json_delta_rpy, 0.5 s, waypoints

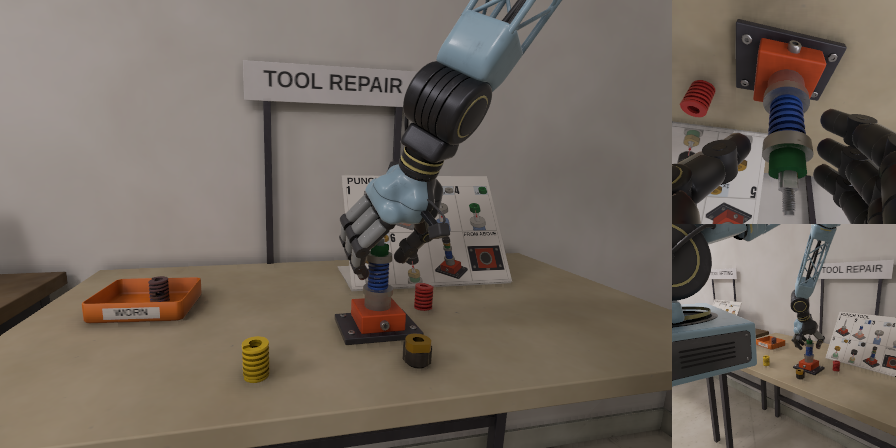R 693 358 961, 44 26 -86, -46 89 3, 64, tips 0 -44 175, 30 42 178, 0 43 178, -30 42 178. Camera 90 371 1124, 98 11 -18, 11 -99 1

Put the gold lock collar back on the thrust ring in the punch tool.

{"arm": {"position": {"x": -58.2, "y": -30.7, "z": -4.6}, "grip": 0.38, "thumb": {"thumb_x": 0.0, "thumb_y": 2.0, "thumb_z": 0.5}, "index": {"index_x": 0.0, "index_y": -2.0, "index_z": 0.0}, "middle": {"middle_x": 0.0, "middle_y": -2.3, "middle_z": 0.0}, "ring": {"ring_x": 0.0, "ring_y": -1.9, "ring_z": 0.1}}}
